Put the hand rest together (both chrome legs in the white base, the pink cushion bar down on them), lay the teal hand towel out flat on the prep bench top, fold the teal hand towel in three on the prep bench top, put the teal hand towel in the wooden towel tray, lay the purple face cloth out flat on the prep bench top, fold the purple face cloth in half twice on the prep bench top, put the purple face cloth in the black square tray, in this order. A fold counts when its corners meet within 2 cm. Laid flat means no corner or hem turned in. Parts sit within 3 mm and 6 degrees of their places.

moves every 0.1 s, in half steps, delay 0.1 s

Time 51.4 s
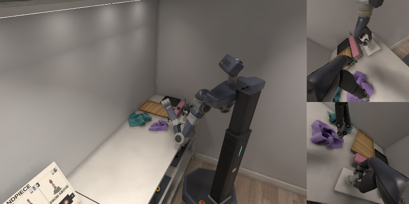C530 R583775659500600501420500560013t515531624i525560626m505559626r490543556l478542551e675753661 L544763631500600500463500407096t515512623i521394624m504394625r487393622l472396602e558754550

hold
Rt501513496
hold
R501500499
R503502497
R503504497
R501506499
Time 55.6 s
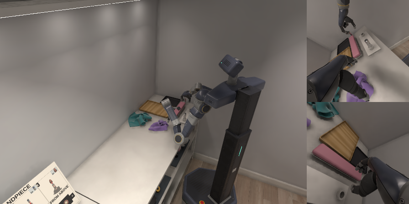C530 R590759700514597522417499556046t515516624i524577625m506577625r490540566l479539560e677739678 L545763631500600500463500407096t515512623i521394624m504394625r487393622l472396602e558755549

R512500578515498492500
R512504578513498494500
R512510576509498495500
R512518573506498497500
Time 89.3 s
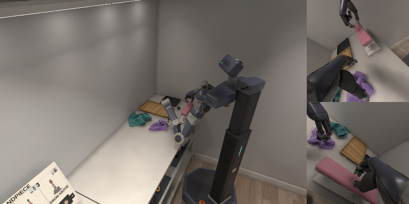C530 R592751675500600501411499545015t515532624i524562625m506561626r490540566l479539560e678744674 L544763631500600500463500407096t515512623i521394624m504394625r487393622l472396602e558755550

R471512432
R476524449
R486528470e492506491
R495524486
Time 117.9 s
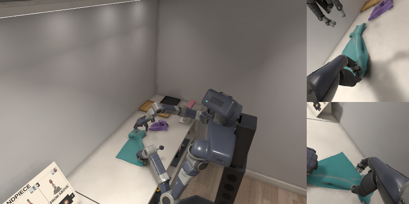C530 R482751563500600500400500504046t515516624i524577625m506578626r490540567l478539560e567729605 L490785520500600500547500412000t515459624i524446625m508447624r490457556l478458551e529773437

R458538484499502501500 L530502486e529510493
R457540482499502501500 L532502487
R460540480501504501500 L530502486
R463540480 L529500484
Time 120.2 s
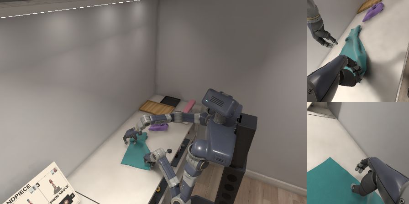C530 R462770552500600500401500510042t515519624i524576625m506576625r490540566l479539560e555734590 L503785513500600500547500412000t515459624i524446625m508447624r490457556l478458551e546779437

R484524447501506501500
R483524448500508500500e474496456
R481522449500508500500 Le496500496
R481522449500508500500
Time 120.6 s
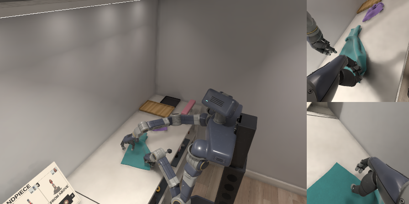C530 R458776541500600500401500515043t515518624i524576625m506576626r490540566l479539560e550734581 L502785513500600500547500412000t515459624i524446625m508447624r490457556l478458551e546779437

R481524449500508500500
R481530452500506503500
R484536458500506503500
R490540471
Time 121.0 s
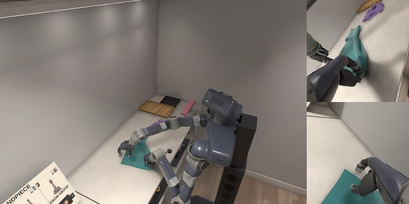C530 R453782530500600500402500521044t515518624i524576625m506576626r490540566l479539560e545734570 L502785513500600500547500412000t515459624i524446625m508447624r490457556l478458551e545779436

R495538483
R499528490
R502516496
R501508499
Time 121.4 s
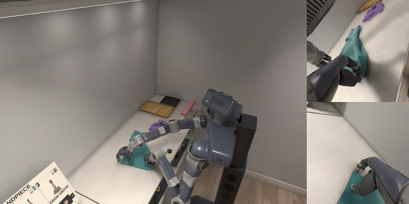C530 R451790525500600500403500522044t515518624i524576625m506576626r490540566l479539560e544736563 L502785513500600500547500412000t515459624i524446625m508447624r490457556l478458551e545779436

hold
hold
hold
Rt501504500i500495500m500495500
hold
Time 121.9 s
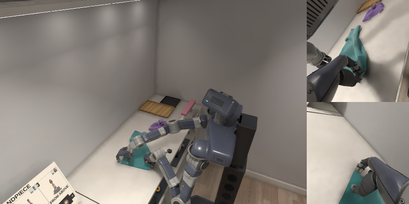C530 R451791525500600500402500522044t514517624i524576625m506576626r490540566l479539560e544736562 L503785513500600500547500412000t515459624i524446625m508447624r490457556l478458551e545779436

Rm500495500
Rt501504500i500495500m500494500
Rt501504500
Rt501500500i500495500m500494500
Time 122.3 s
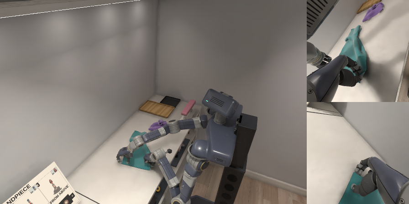C530 R451791525500600500402500522037t514519624i524571625m506570626r490540566l479539560e544736562 L503785513500600500547500412000t515459624i524446625m508447624r490457556l478458551e545779436

R503504503i500495500m500494500
Ri500495500m500494500
Ri500495500m500494499
Ri500495500m500494499
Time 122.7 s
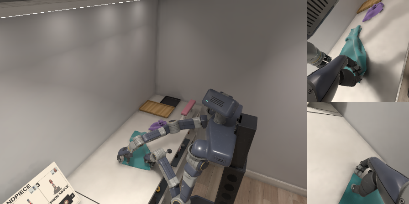C530 R451791525500600500402500522030t514518624i524564625m506563626r490540566l479539560e544736562 L502785513500600500547500412000t515459624i524446625m508447624r490457556l478458551e545779436

Ri500495500m500494500
Ri500495500m500495500
Ri500495500m500495500
Ri500495500m500495500
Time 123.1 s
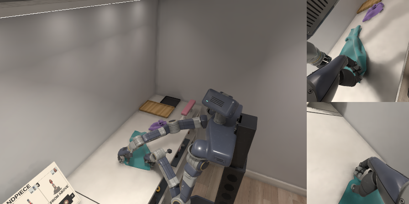C530 R451791525500600500402500522024t514518624i524559626m506556626r490540566l479539560e544736562 L503785513500600500547500412000t515459624i524446625m508447624r490457556l478458551e545779436

Ri500494500m500495500
Ri500494500m500495500
Ri500494499m500494499
Rt501505500i499497499m500499499
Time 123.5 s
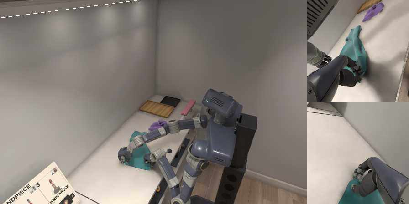C530 R451791525500600500402500522018t514518624i524552626m506551626r490540566l479539560e544736562 L503785513500600500547500412000t515459624i524446625m508447624r490457556l478458551e545779436

Rt501510500i499497499m500498499r500500499l500500499
Rt501514499i498497499m500497498r500500497l500500497
Rt501515498i499495499m499495498
Rt501513498i499494498m499494498r500500497l501500497
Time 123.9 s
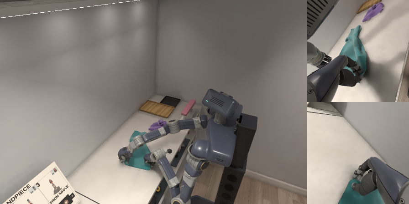C530 R451791525500600500402500522009t515523624i523548625m506548625r490540565l479539559e544736562 L503785513500600500547500412000t515459624i524446625m508447624r490457556l478458551e545779436

Rt501512498r500500497l501501497
Rt501513497
Rr500500497l500500498
Rt502520494i497494497m499492495r500501497l500500498
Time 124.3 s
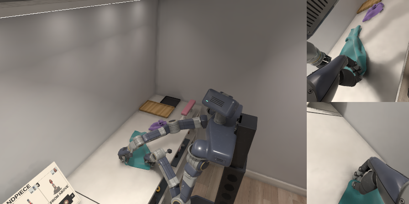C530 R451791525500600500402500522004t515526624i523545624m506546625r490540561l479540555e544736562 L503785513500600500547500412000t515459624i524446625m508447624r490457556l478458551e545779436

Rt503529490i496490495m499488492
Rt503529490i496489495r500501498l500501498
R503502503t503529490m498488493r500501498
R504502502
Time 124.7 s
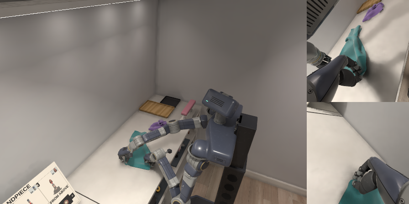C530 R451791525500600500402500522001t515528624i522544623m506546624r490541558l479540552e544736562 L503785513500600500547500412000t515459624i524446625m508447624r490457556l478458551e545779436

Rt503529489r499501499l500501499
R503502500t503530489r499501499
Rl500501499
Rr500501499
hold
R504502502
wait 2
